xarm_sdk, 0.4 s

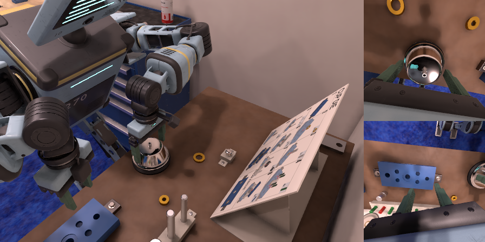R 462 -292 141, 0 0 -100, -29 96 0, 50. L 443 -40 59, 0 0 -100, -1 -100 0, 102. Base. Camera 836 -423 638, -44 61 -66, 81 58 0
right.set_servo_cartesian([461.6, -291.9, 141.4, -180.0, -0.1, -163.1])
right.set_gripper_position(389)
left.set_servo_cartesian([443.1, -39.7, 59.0, 179.8, -0.1, -0.4])
left.set_gripper_position(787)
base.move(0.0, 0.0, 0.0)

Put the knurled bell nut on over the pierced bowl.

left.set_servo_cartesian([444.1, -39.6, 66.0, 179.8, -0.1, -0.3])
left.set_gripper_position(789)
